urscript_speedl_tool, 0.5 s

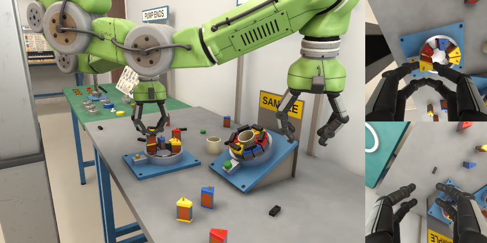R 240 187 502, 5 99 13, -93 0 36, 40, tips 18 -28 147, 18 28 147, -18 28 147, -18 -28 147. L -94 276 759, 2 100 -7, 97 0 24, 22, tips 18 19 146, 18 -19 146, -18 -4 142, -18 7 142. Base. Camera 1263, 0 31 95, 100 1 0

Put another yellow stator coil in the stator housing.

speedl(in_tool([0.000, 0.000, 0.000, 0.00, 0.00, 0.00]), a=5) # right
rq_move(172) # right
set_thumb([0.000, 0.000, 0.000]) # right
set_index([0.000, 0.000, 0.000]) # right
set_middle([0.000, 0.000, 0.000]) # right
set_ring([0.000, 0.000, 0.000]) # right
speedl(in_tool([0.003, -0.001, 0.042, 0.00, 0.00, 0.00]), a=5) # left
rq_move(242) # left
set_thumb([0.000, 0.000, 0.000]) # left
set_index([0.000, 0.000, 0.000]) # left
set_middle([0.000, 0.000, 0.000]) # left
set_ring([0.000, 0.000, 0.000]) # left
set_base([0.000, 0.000, 0.000])
